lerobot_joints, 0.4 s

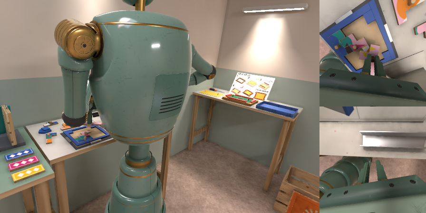R joints -23 68 -30 136 41 -73 67, 215 -296 71, 25 7 -97, 26 -97 0, 20. L joints 18 0 -34 96 62 -139 139, 373 58 71, 0 0 -100, 77 -64 0, 11. Torso joints 450. Base. Camera -574 494 516, 65 -69 -32, -71 -70 8
{"right_j1.pos": -23.0, "right_j2.pos": 68.0, "right_j3.pos": -29.6, "right_j4.pos": 136.5, "right_j5.pos": 41.2, "right_j6.pos": -72.6, "right_j7.pos": 66.7, "right_grip.pos": 18, "left_j1.pos": 18.2, "left_j2.pos": -0.5, "left_j3.pos": -34.4, "left_j4.pos": 95.6, "left_j5.pos": 62.2, "left_j6.pos": -138.9, "left_j7.pos": 139.5, "left_grip.pos": 10, "t1.pos": 449.8, "forward.pos": 0.0, "left.pos": 0.0, "turn_left.pos": 0.0}

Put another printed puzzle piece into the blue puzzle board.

{"right_j1.pos": -23.0, "right_j2.pos": 68.0, "right_j3.pos": -29.6, "right_j4.pos": 136.5, "right_j5.pos": 41.1, "right_j6.pos": -72.6, "right_j7.pos": 66.7, "right_grip.pos": 18, "left_j1.pos": 17.4, "left_j2.pos": -2.4, "left_j3.pos": -27.7, "left_j4.pos": 94.2, "left_j5.pos": 57.7, "left_j6.pos": -138.4, "left_j7.pos": 149.6, "left_grip.pos": 0, "t1.pos": 449.8, "forward.pos": 0.0, "left.pos": 0.0, "turn_left.pos": 0.0}
